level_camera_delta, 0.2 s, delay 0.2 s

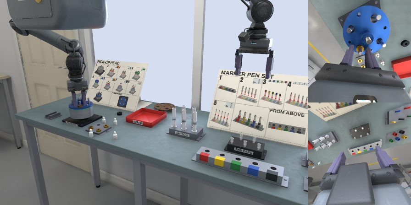R 350 180 842, 0 100 0, 79 0 -62, 94. L -389 385 1152, 0 100 0, 90 0 43, 35. Base. Camera 496, -1 32 95, 100 2 0

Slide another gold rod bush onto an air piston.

R500500500 L524484469500479500500 B500500500
